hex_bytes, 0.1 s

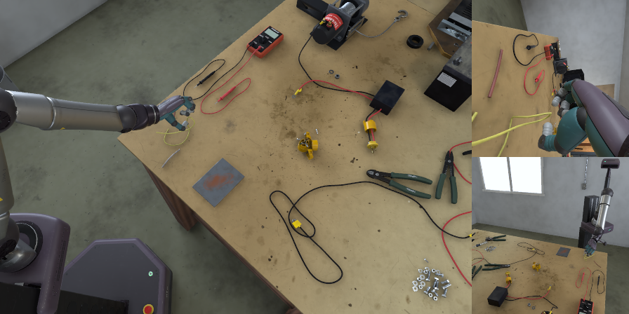R -156 968 610, 67 73 -11, 40 -24 89, 19, tips 17 23 107, 17 71 107, 6 44 74, -10 41 65, -21 39 59. Camera 1036, -1 90 44, 100 1 0

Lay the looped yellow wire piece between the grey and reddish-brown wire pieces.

7DF80E735800800800CD8800800800800800800800800800800800800800800800
